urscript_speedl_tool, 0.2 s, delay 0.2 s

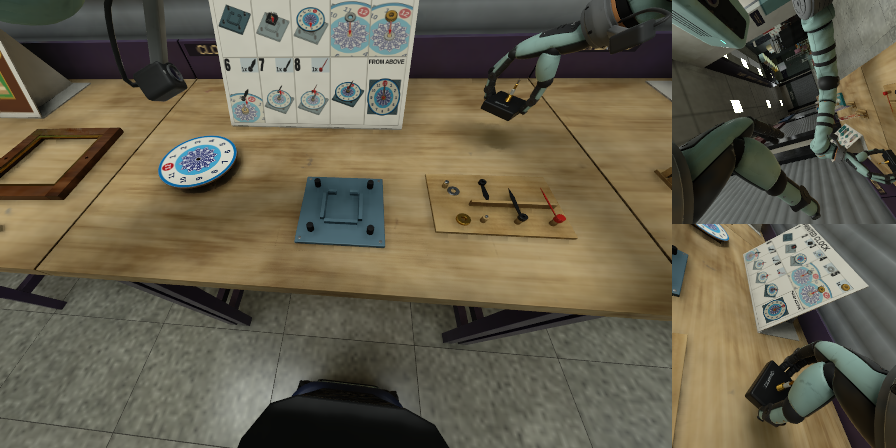R 294 224 402, 0 100 0, -60 0 80, 51, tips 13 7 105, 17 70 105, 3 71 105. L 20 20 229, 70 29 65, -71 38 59, 81, tips 13 10 103, 18 -89 104, 3 -90 105. Base. Camera 332, -3 84 54, 100 4 0

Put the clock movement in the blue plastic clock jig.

speedl(in_tool([-0.001, 0.002, 0.002, 0.00, 0.00, 0.00]), a=5) # right
rq_move(141) # right
set_thumb([0.000, 0.000, 0.000]) # right
set_index([0.000, 0.000, 0.000]) # right
set_middle([0.000, 0.000, 0.000]) # right
speedl(in_tool([0.282, 0.191, -0.019, -0.42, 0.39, 1.61]), a=5) # left
rq_move(0) # left
set_thumb([0.000, 0.000, 0.000]) # left
set_index([0.000, 0.000, 0.000]) # left
set_middle([0.000, 0.000, 0.000]) # left
set_base([0.000, 0.000, 0.00])
